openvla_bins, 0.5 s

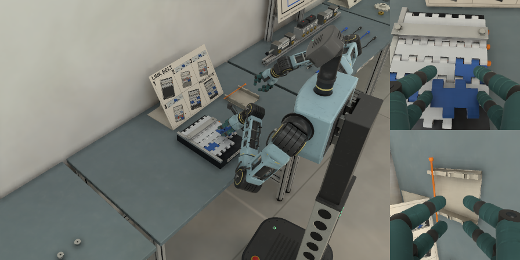R 348 -241 2060, -42 34 84, 59 80 -4, 20, tips 19 -18 131, 19 17 131, -19 18 131, -19 -18 131. L 147 -12 1825, -49 29 82, 65 -51 57, 43, tips 19 30 131, 19 -29 131, -19 -36 132, -19 36 132. Base. Camera 1327, 0 -74 -67

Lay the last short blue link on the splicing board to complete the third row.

128 128 128 128 128 128 46 128 128 128 128 128 128 128 128 128 128 128 128 163 128 137 128 133 131 98 128 128 128 128 128 128 128 128 128 128 128 128 128 128 128
